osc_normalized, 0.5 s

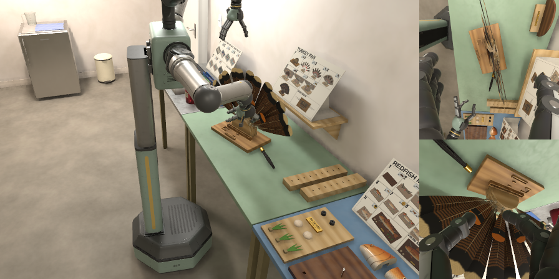R 409 -220 274, 28 51 -81, -89 46 -2, 36, tips 0 -28 145, 23 99 132, 0 26 147, -23 102 129. L 432 198 585, 0 0 -100, 99 16 -1, 126, tips 0 76 145, 23 -74 147, 0 -74 147, -23 -74 147. Base. Camera -78 -1645 1120, 17 82 -54, 98 -19 1

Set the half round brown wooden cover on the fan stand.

[0.000, 0.005, 0.001, 0.000, 0.000, 0.000, 0.43, 0.000, 0.000, 0.000, 0.000, 0.000, 0.000, 0.000, 0.000, 0.000, 0.000, 0.000, 0.000, 0.000, 0.006, -0.001, 0.000, 0.000, 0.000, -1.00, 0.000, 0.000, 0.000, 0.000, 0.000, 0.000, 0.000, 0.000, 0.000, 0.000, 0.000, 0.000, 0.076, 0.423, -0.194]
